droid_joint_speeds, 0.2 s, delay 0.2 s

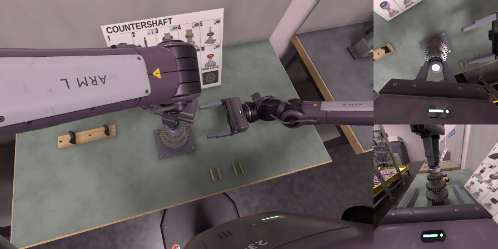R joints 74 61 -120 108 17 39 -121, 412 -43 1016, 6 99 -8, 100 -6 0, 90. L joints 135 16 -130 115 -50 28 -25, 417 64 1072, 0 0 -100, -49 -87 0, 35. Torso joints 804. Base. Camera 222 103 1577, 33 -13 -94, -26 -96 5

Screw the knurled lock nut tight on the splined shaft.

[-0.01, -0.01, 0.00, -0.01, 0.01, 0.00, -0.01, 0.18, 0.01, 0.02, -0.02, 0.02, 0.04, 0.01, -1.86, 0.72, 0.005, 0.000, 0.000, 0.00]
